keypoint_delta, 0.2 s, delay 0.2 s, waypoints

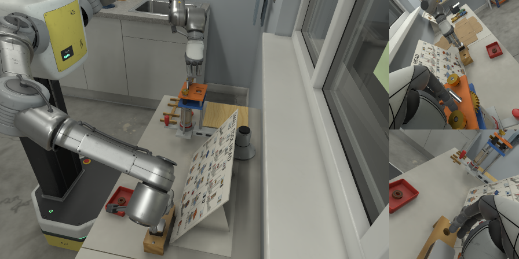R -71 694 477, 0 100 1, 18 0 98, 58, tips 13 14 134, 25 88 136, 7 88 135, -11 43 72. L 10 525 1011, 0 100 1, -4 -1 100, 18, tips 15 -26 134, 17 -75 136, 7 -46 78, -11 -44 69. Base. Camera 816, 3 61 79, 100 -5 0

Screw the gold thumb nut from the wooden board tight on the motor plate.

R500500500500501496502501505t500500500i500499500m500500500r500499499 L498499500491501501511500496t500500500i500499500m500499501r500500502 B500500500
